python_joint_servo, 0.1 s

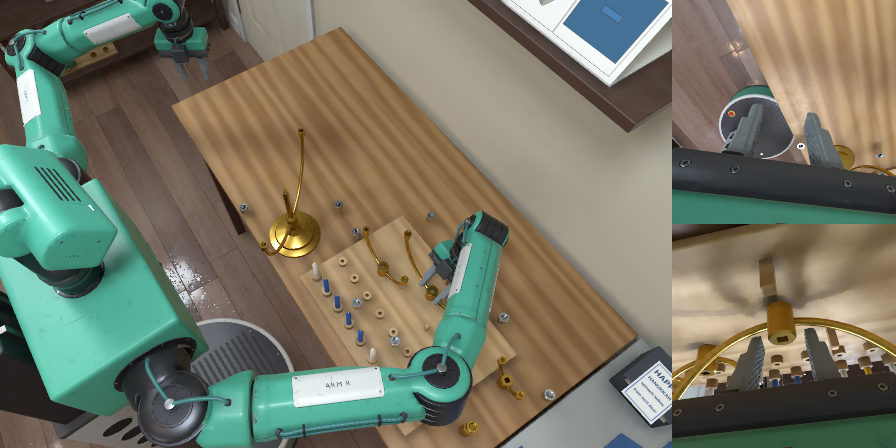R joints 87 33 -104 66 -67 101 -145, 620 -266 56, -54 3 -84, -5 -100 0, 42. L joints 92 81 -68 116 101 -111 90, 445 451 284, 0 0 -100, 80 -60 0, 44. Torso joints 631. Base. Camera 226 -487 1146, 26 40 -88, 81 -58 -3
right.servo_j([1.525, 0.569, -1.822, 1.146, -1.165, 1.768, -2.530])
right.gripper.move(0.042)
left.servo_j([1.597, 1.408, -1.192, 2.017, 1.759, -1.929, 1.572])
left.gripper.move(0.044)
torso.move(0.631)
base.move(0.000, 0.000, 0.000)

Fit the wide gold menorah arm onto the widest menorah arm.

right.servo_j([1.524, 0.568, -1.821, 1.145, -1.166, 1.766, -2.529])
